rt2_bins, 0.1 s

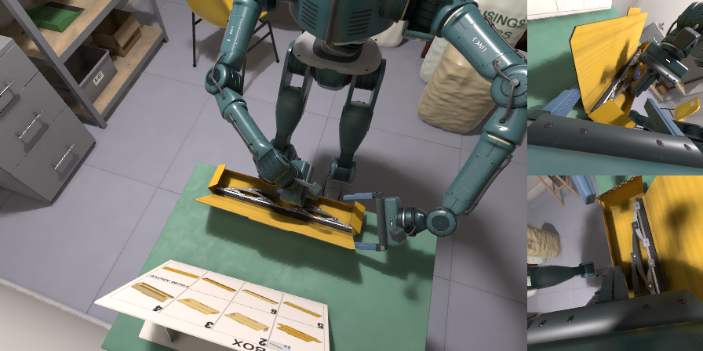R 484 75 29, -22 50 -84, 97 1 -24, 1. L 546 184 69, 8 -86 -50, -82 -34 46, 110. Base. Camera 906 110 871, -45 -20 -87, -34 94 -4

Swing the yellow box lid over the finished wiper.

0 128 128 128 128 128 128 255 126 129 128 129 126 125 1 128 128 128
